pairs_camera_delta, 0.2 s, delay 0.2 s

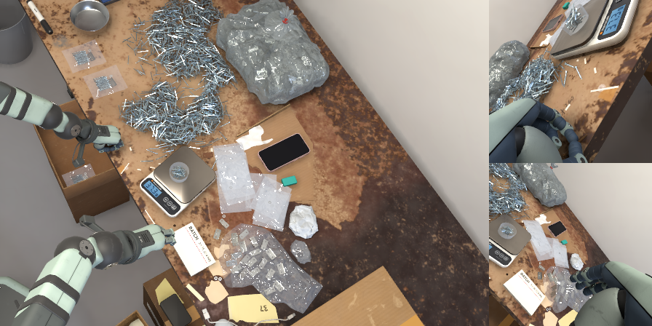R -212 178 1268, -16 40 90, 84 -43 34, 81, tips 13 -10 103, 18 89 104, 3 89 105, -11 90 102. L -378 -38 1641, -16 40 90, -92 26 -28, 0, tips 15 -33 90, 17 -43 92, 5 -37 57, -9 -34 52. Camera 2278, 15 -40 -90

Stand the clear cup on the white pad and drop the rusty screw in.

R: position x=+0 y=+0 z=+0 rotation rx=+0.1 ry=+0.0 rz=+0.0 | L: position x=+8 y=-7 z=-22 rotation rx=+0.4 ry=+0.9 rz=-0.3 thumb thumb_x=+0 thumb_y=-4 thumb_z=-2 index index_x=+0 index_y=+3 index_z=-2 middle middle_x=+0 middle_y=+0 middle_z=-2 ring ring_x=+0 ring_y=-1 ring_z=-3
